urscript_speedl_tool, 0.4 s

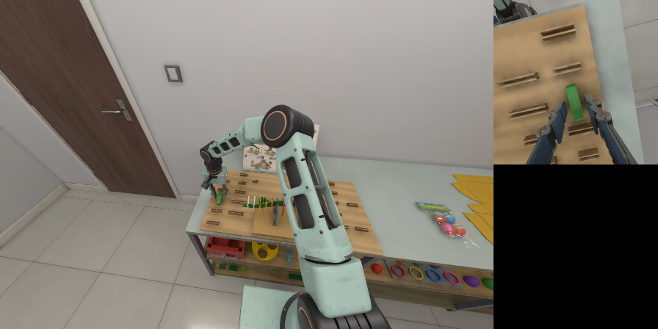R -138 678 501, -1 100 0, -99 -1 11, 36. Base. Camera 734, 0 68 73, 100 0 0

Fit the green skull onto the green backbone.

speedl(in_tool([0.001, 0.000, 0.008, 0.00, 0.00, -0.01]), a=5)
rq_move(189)
set_base([0.000, 0.000, 0.000])
